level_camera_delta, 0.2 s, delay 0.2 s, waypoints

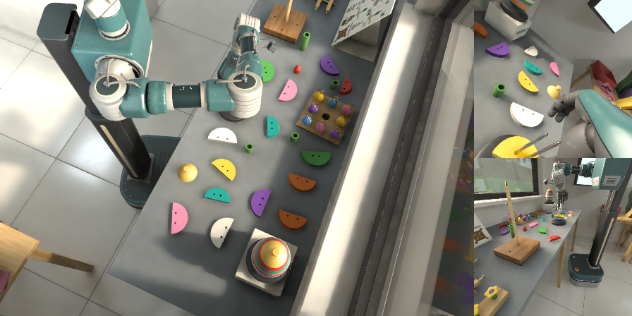R 26 1097 705, -6 99 -12, -39 -13 -91, 59, tips 15 10 125, 24 84 126, 7 84 125, -10 41 65, -22 40 58. Base. Camera 2061, 3 93 38, 100 -4 0

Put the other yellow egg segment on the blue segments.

R500472500500500500505t500497500i500503500m500503500r500500501l501499502 B500500500
